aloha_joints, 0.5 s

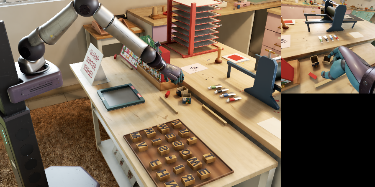R joints 54 55 18 83 -126 -3 143, 605 -383 128, 39 27 -88, 56 -83 -1, 37, tips 15 11 125, 15 83 125, 6 44 75, -10 40 66, -21 39 59. Torso joints 745. Base. Camera -396 -1256 788, 58 66 -49, 74 -67 -3
[0.944, 0.965, 0.322, 1.442, -2.195, -0.050, 2.500, 0.39, 0.015, 0.011, 0.125, 0.015, 0.083, 0.125, 0.006, 0.044, 0.075, -0.010, 0.040, 0.066, -0.021, 0.039, 0.059, 0.745, 0.000, 0.000, 0.000]

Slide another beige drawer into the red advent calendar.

[0.987, 1.219, 0.316, 1.083, -2.202, -0.293, 2.433, 0.39, 0.015, 0.011, 0.125, 0.015, 0.082, 0.125, 0.006, 0.043, 0.075, -0.010, 0.040, 0.067, -0.021, 0.039, 0.059, 0.745, 0.000, 0.000, 0.000]
